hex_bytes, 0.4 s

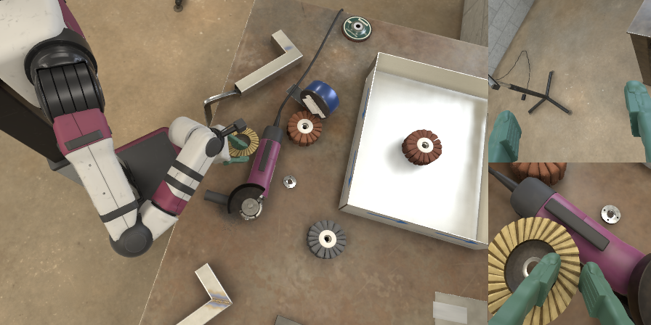R 8 880 312, 58 81 9, 12 2 -99, 20. L -328 519 861, 49 66 57, 48 34 -81, 100. Camera 1000, 2 95 31, 100 -2 0

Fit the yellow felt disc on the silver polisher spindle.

83EBBF71D629879AECFFF800800800800800800000
